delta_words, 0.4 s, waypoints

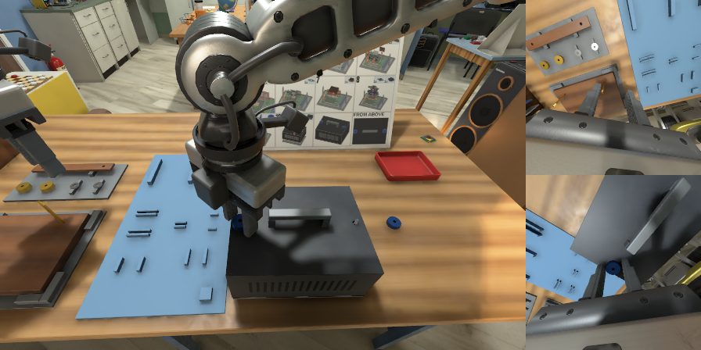R -32 269 183, 0 100 0, 75 0 -66, 30. L -334 224 257, 0 100 0, 87 0 -49, 44. Base. Head -6 45. Camera 371, 0 70 71, 100 0 0

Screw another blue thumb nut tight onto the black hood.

R away 1 ccw 47 L right 0
